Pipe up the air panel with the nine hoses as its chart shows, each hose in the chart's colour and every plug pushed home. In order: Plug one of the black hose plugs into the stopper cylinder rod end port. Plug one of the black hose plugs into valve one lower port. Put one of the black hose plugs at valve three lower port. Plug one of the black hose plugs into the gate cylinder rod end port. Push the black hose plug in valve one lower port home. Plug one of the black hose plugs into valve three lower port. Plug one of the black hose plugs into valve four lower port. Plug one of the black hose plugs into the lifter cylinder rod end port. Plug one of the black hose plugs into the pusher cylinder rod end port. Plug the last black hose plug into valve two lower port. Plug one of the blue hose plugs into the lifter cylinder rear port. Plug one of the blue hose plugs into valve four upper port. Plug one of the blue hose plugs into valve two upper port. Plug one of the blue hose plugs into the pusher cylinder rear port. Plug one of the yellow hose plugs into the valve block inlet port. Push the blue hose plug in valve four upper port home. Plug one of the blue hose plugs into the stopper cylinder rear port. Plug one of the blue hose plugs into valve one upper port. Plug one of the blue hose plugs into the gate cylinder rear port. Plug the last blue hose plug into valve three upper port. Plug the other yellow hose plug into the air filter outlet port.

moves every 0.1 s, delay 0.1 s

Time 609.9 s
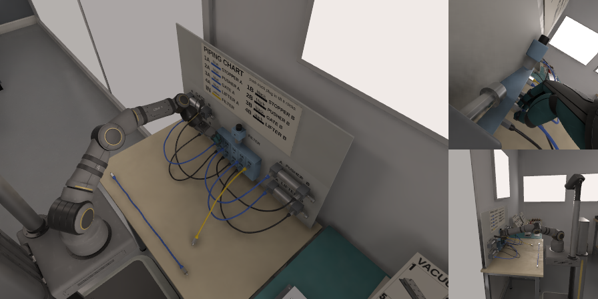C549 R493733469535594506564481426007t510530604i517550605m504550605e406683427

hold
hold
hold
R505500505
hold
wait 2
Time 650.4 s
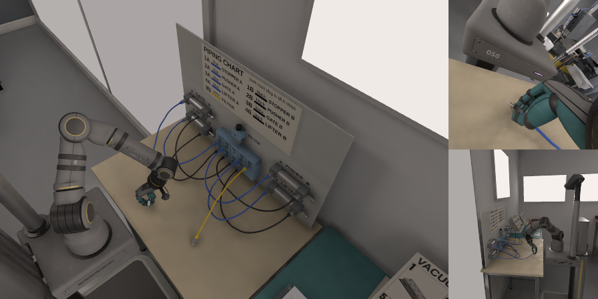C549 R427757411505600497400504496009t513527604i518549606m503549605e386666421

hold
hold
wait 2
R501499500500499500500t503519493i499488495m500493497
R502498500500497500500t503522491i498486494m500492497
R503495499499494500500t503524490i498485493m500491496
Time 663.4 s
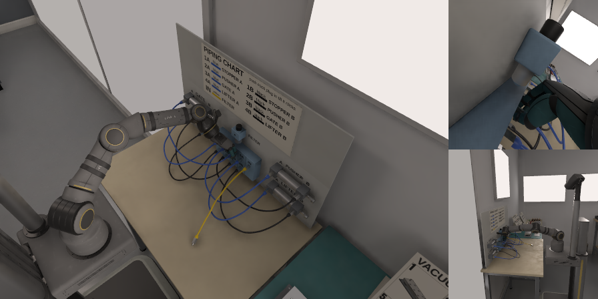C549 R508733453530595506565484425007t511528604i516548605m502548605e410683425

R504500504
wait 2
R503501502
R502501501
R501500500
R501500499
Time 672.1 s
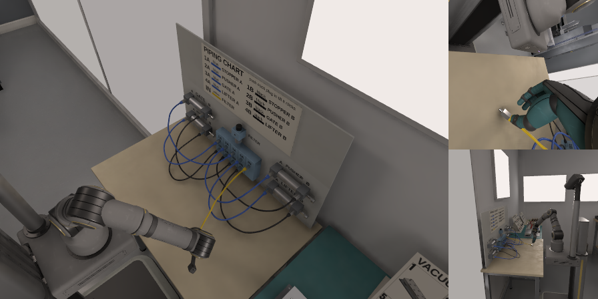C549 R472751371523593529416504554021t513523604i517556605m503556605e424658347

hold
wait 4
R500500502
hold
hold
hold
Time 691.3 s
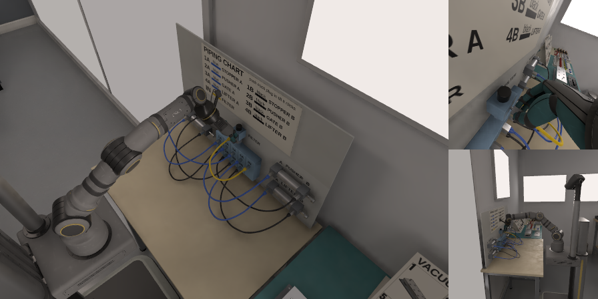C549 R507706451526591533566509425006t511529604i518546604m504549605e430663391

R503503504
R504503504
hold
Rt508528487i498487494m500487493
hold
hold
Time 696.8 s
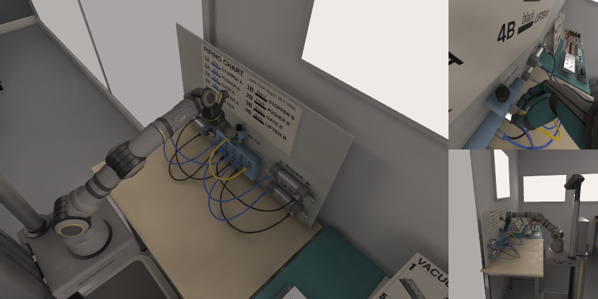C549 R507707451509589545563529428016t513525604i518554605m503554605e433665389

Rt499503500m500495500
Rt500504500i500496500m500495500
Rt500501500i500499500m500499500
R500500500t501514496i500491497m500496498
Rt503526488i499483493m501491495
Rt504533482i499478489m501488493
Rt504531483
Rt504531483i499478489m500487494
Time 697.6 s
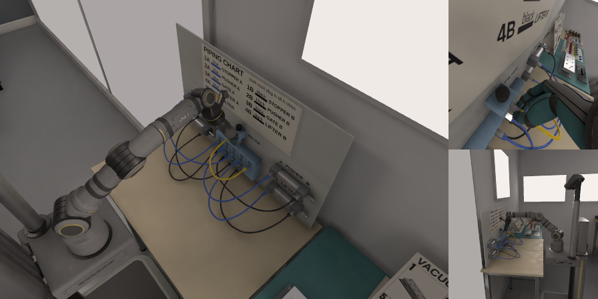C549 R507707451509589545563529428007t513530604i516550605m504550605e433665389

hold
hold
R501500500
R501500501
R502500502
R502501503
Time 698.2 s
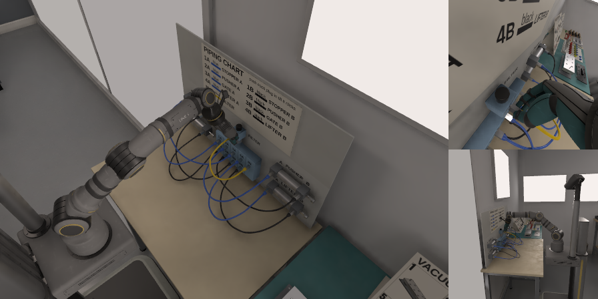C549 R507706451509589545563529428005t513531604i518548604m503550606e433665389

R502501503i499481491m501486492
R502501503
hold
hold
hold
hold
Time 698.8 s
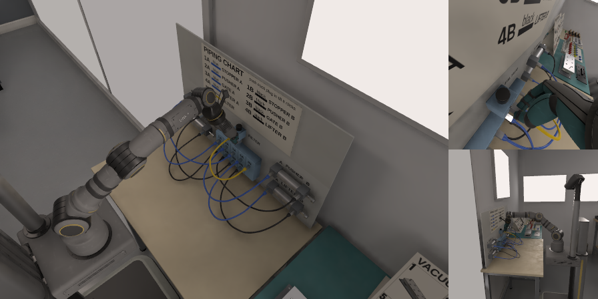C549 R507706451509589544563529428005t512531604i515548604m505549605e433666389

R502501503
hold
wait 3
R502501504
hold
hold
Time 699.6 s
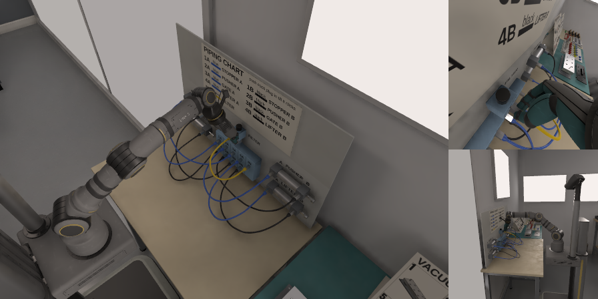C549 R507706451509589544563529428005t512531604i515548604m505549605e433666390

hold
Rt507531483
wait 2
R502502505
R503502505
hold
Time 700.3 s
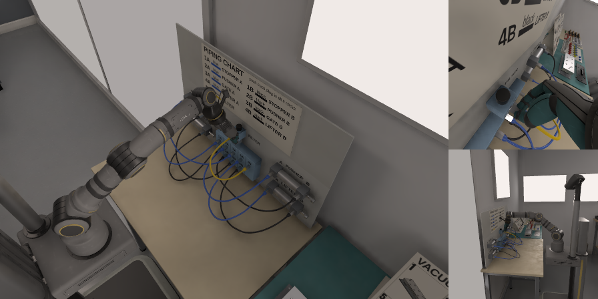C549 R507706451509589544563529428004t512531603i515548604m505549605e433666390

hold
hold
R502502505500500500500
hold
hold
hold
R503502505
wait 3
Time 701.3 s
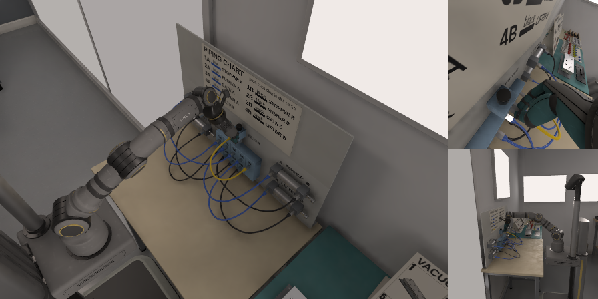C549 R507706451509589544563529428004t512531603i515548604m505549605e433667391

Rt508530483m499486492
R504502505
hold
Ri501481491m500487493
hold
Rt508529484m502489494
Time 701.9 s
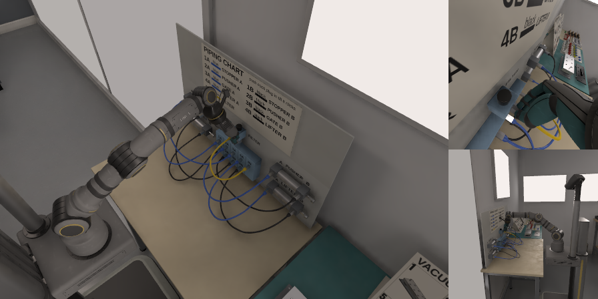C549 R508706452509589544563529428002t512533603i518547604m500548604e433667391

Ri498484492m503492496
hold
Rt506526486i496488494m502489494
Rt505521490i494494498m502490495
Rt505518491i495495498m502490495
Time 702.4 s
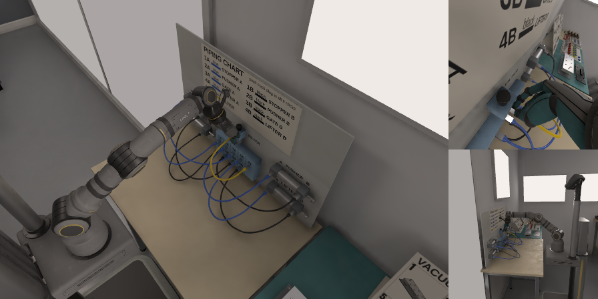C549 R508705451510589544563529428001t513534602i521546604m502549605e433667391

R504504505t505516492i497490496m502491495
Rt504512495i498492497m502492496
Rt502506498i499495498m502494497
Rt501501500i500498499
Rt500497501i499500500m502495498
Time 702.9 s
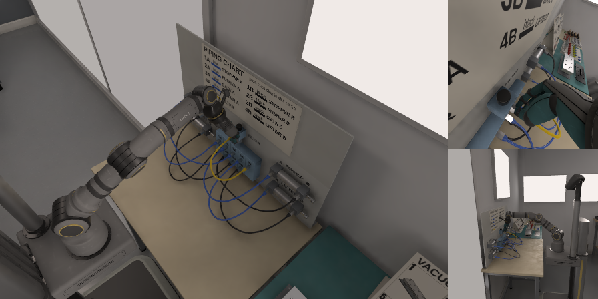C549 R508705451509589544563529428001t515535602i518548604m502550606e433667391

Ri499501501
Rt500499500m501496498
R503503504t500502500i501499500m500499500
R501502502501499500500i501499499m500501501
R500502499503499503500t500501500i501500499m500503501
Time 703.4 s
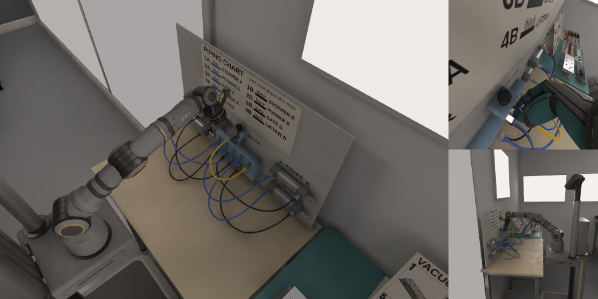C549 R508706452509589544563529428005t515531603i518549605m502549605e434667391

R499503498506499507500t500501499i500501499m500503500
R500504499508499510500t500499499i500502500m500503500
R499504499508499511500t500498499i500503500m499504500
R499503499506499508500t499498499i500503500
Rt499498500
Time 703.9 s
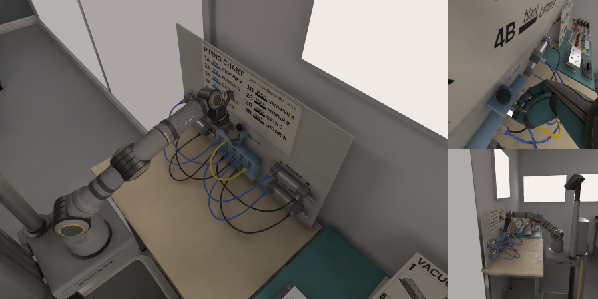C549 R507707452499586552560542432012t515529603i519553604m502554606e435668389

Rt499499500
hold
Rt500501500
hold
R501500500t498495502i499503501m502499500
Rt498500501i499500500m502497499
R501501499t499505499i499496499m502496498
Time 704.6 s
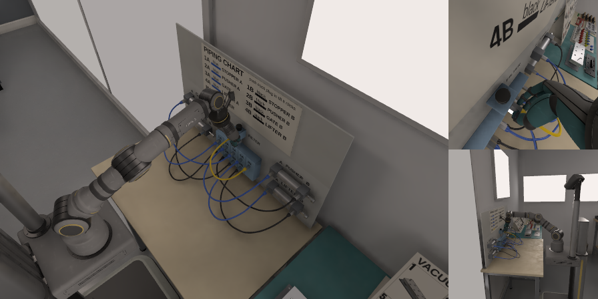C549 R507707452497585553559544432016t514526604i518556605m502555606e436669389

Rt499498501i500499501m501500500
Rt500498501i500500501m500498501
Ri500503501m500497501
Rt500499500m500495500
Rm500494500
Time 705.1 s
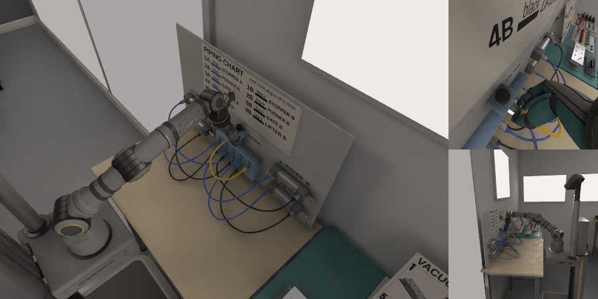C549 R507707451497585553559544432015t513525605i518555606m503551606e436669389

Rt500507499i500495499m500497499
Rt502520493i499486495m500494496
Rt504532486i499478492m501490494
Rt504533483i499480491m501488493
Rm501487493
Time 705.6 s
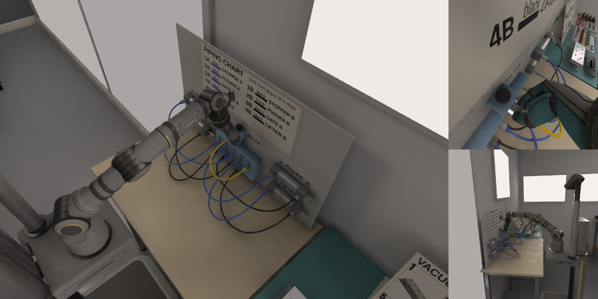C549 R507707452497585553559544432008t513529604i518551604m504549605e436669389

Ri498480491
Ri497481491
hold
R501500501
R501500500
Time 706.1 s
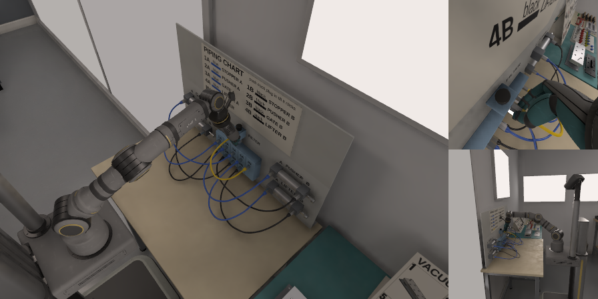C549 R507707452497585553559544432007t513529604i515550604m505549604e436669389

R502500501
R502500502t505532483m499488495
R503500502
R503500503
hold
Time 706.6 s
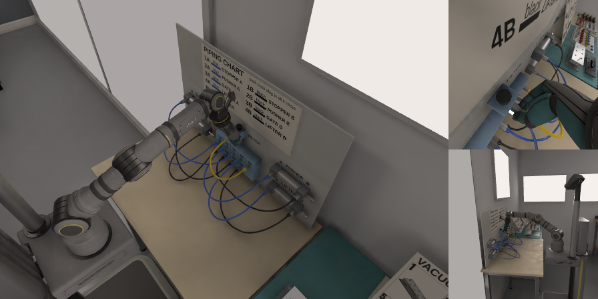C549 R508707452497585552559544432007t512529604i514550604m503548605e436670390

R503500502
hold
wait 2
R503500502
R503500503
hold
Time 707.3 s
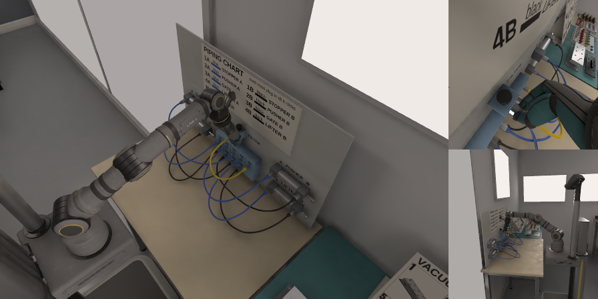C549 R508707452497585552559544432007t511529604i514550604m503548605e436670390

R503500503
hold
hold
Rt506532482i503481491m501490495
R504500504
hold
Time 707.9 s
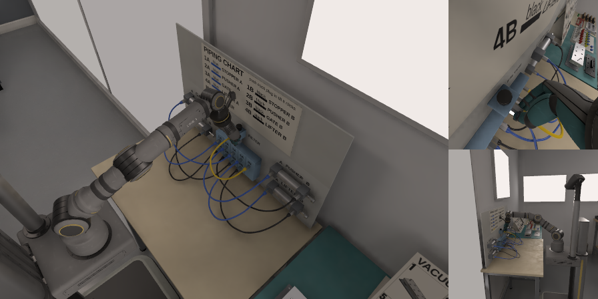C549 R508707452497585552559544432007t511529604i516550604m503548605e436671391

hold
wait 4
R504500505
hold
hold
hold
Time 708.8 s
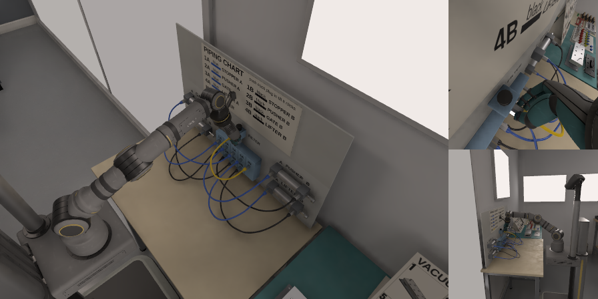C549 R508707452497585552559544432007t510530603i517550604m502549605e436671391

hold
hold
R504500505
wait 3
R503500504
R502500502
R501500500
R500500499
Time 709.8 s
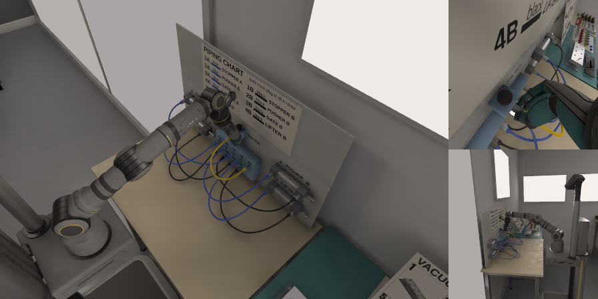C549 R508707452497585552559544432007t510530603i518550604m502549605e436671391

R499500499
R499500498
hold
hold
hold
